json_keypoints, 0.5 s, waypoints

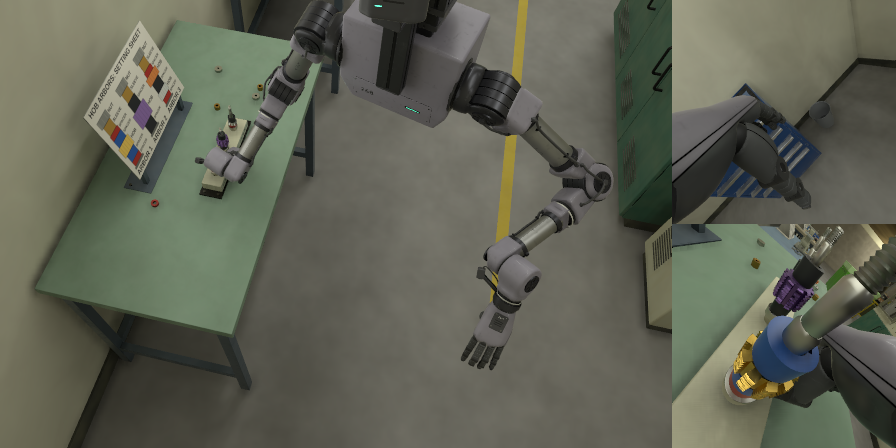R 118 -512 15, 0 0 -100, -99 -16 0, 20, tips 14 27 124, 22 63 125, 5 62 125, -11 40 65, -27 38 59. L 408 432 305, 0 0 -100, -100 0 0, 96, tips 15 12 123, 26 -105 124, 5 -106 125, -16 -106 122, -40 -102 103. Base. Camera 1000 301 1677, -45 -21 -87, -47 88 3
{"right": {"points": [118.4, -511.8, 134.6, 138.2, -508.8, 14.5, 98.3, -515.4, 14.6], "thumb": [13.6, 27.2, 124.1], "index": [21.9, 62.9, 125.5], "middle": [5.0, 62.3, 124.8], "ring": [-11.3, 40.3, 65.5], "little": [-27.0, 37.6, 59.1]}, "left": {"points": [407.8, 431.7, 424.5, 349.9, 431.7, 304.5, 465.9, 431.8, 304.6], "thumb": [15.0, 12.0, 123.1], "index": [25.9, -105.4, 124.4], "middle": [5.0, -106.2, 125.3], "ring": [-16.1, -106.3, 121.7], "little": [-39.7, -102.0, 103.2]}, "base": [0.0, 0.0, 0.000]}

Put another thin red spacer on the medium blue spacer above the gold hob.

{"right": {"points": [118.8, -511.0, 154.0, 130.6, -509.3, 34.0, 107.4, -513.2, 34.0], "thumb": [16.6, 47.1, 118.7], "index": [20.9, 52.1, 122.6], "middle": [5.0, 54.4, 122.0], "ring": [-11.4, 40.3, 59.8], "little": [-27.1, 37.6, 54.9]}, "left": {"points": [407.8, 432.0, 425.0, 349.9, 432.0, 304.9, 465.9, 432.0, 305.0]}, "base": [0.0, 0.1, 0.000]}
